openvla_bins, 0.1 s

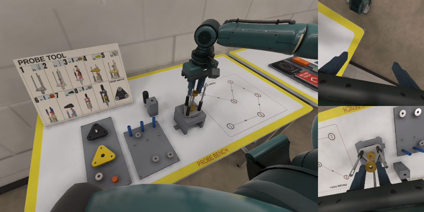R 136 -57 561, 0 70 72, -91 30 -29, 27. L -433 282 270, 0 70 72, -74 49 -47, 110. Base. Head -26 46. Camera 1357, 0 -70 -72

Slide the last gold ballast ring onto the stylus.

129 128 128 128 128 128 1 128 128 128 128 128 128 255 128 128 128 128 128
